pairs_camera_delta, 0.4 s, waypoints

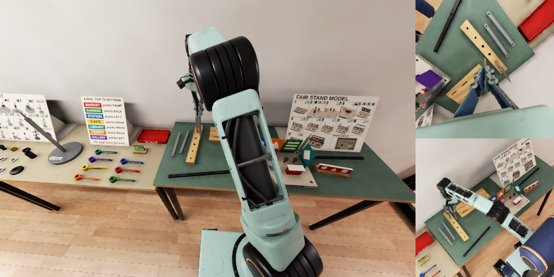R -43 -131 687, 0 70 72, -83 -40 38, 3. Base. Camera 618, 0 -70 -72

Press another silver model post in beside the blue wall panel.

position x=+135 y=+16 z=-45 rotation rx=-0.1 ry=+0.1 rz=+0.0 grip=-3
